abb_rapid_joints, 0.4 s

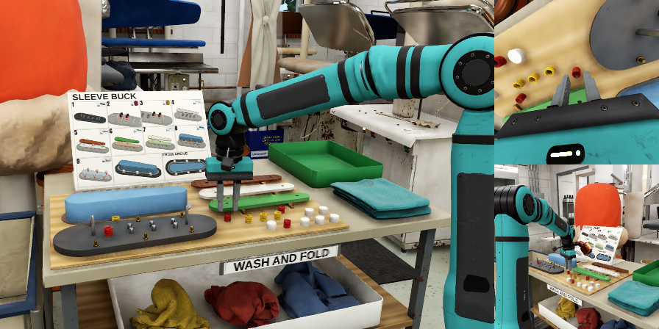R joints -1 3 109 0 69 41, 663 8 50, 0 0 -100, 65 76 0, 26. Base. Camera -37 863 490, 58 -76 -29, -79 -61 4
MoveAbsJ [-0.8,2.6,108.6,0.0,68.7,41.2], vmax, fine, tool0;
g_MoveTo 26.0;
Set_base [0.0,0.0,0.0];

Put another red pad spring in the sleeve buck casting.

MoveAbsJ [-1.0,2.7,109.1,0.0,68.1,41.4], vmax, fine, tool0;
